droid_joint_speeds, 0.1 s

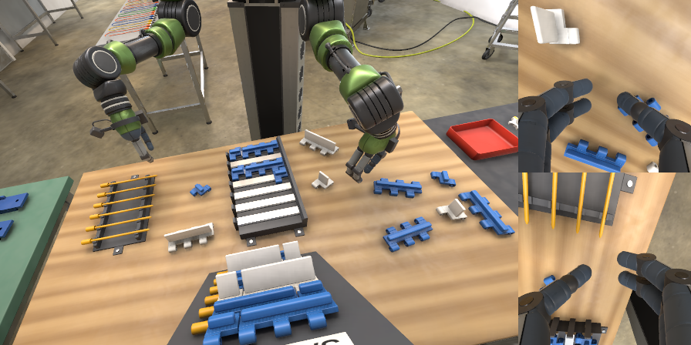R joints 0 -6 105 26 -74 131, 457 -182 122, -6 -7 -100, -68 -73 9, 27, tips 0 -22 145, 12 21 146, -12 21 146. L joints 29 -10 100 -31 -102 -70, 322 398 68, 9 -7 -99, -78 61 -12, 26, tips 0 22 145, 12 -21 147, -12 -21 147. Torso joints 793. Base. Camera 778 328 576, -57 -29 -77, -35 93 -10

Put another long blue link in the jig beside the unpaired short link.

[0.00, 0.00, 0.00, 0.00, 0.00, 0.00, 0.79, 0.000, 0.000, 0.000, 0.000, 0.000, 0.000, 0.000, 0.000, 0.000, 0.28, 0.16, -0.17, 0.11, -0.23, 0.41, 0.80, 0.000, 0.000, 0.000, 0.000, 0.000, 0.000, 0.000, 0.000, 0.000, 0.000, 0.000, 0.000, 0.00]
